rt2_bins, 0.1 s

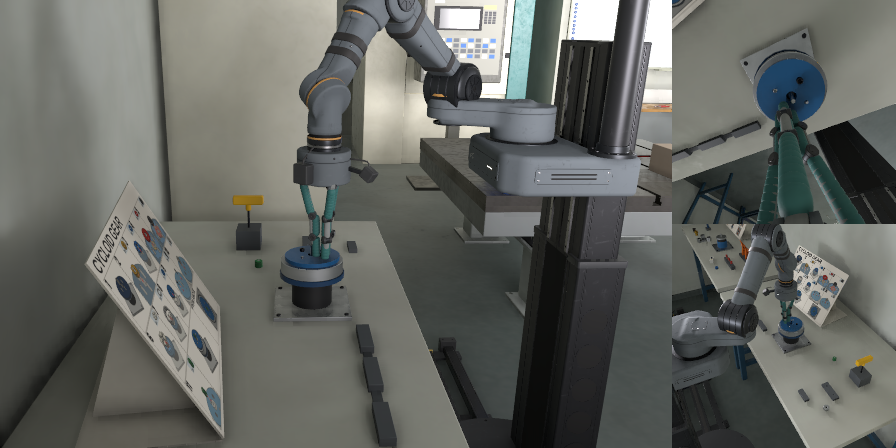R 501 195 123, 0 0 -100, 34 -94 0, 9. Base. Camera 558 1329 532, -7 -95 -30, -100 7 2

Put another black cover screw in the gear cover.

0 128 128 128 128 128 91 242 128 128 128
